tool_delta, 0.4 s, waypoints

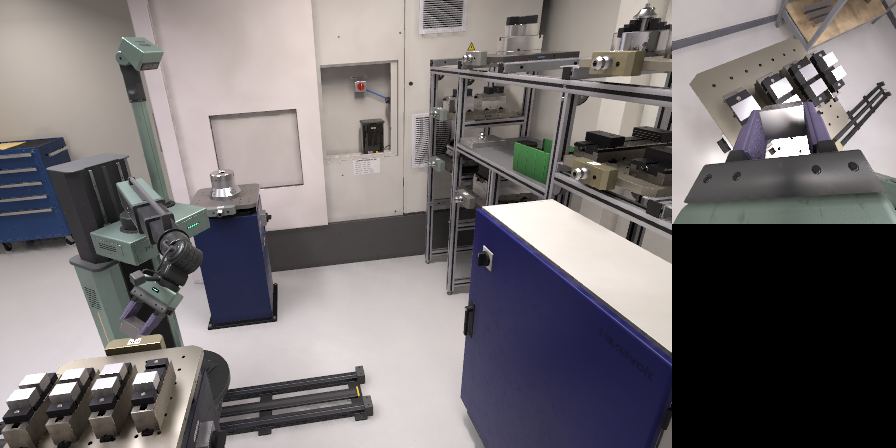R -498 559 765, -55 61 -57, -83 -45 32, 45. Base. Camera 836, -2 40 92, 100 6 0

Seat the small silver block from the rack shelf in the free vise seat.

R462474535499502500490 B500500500
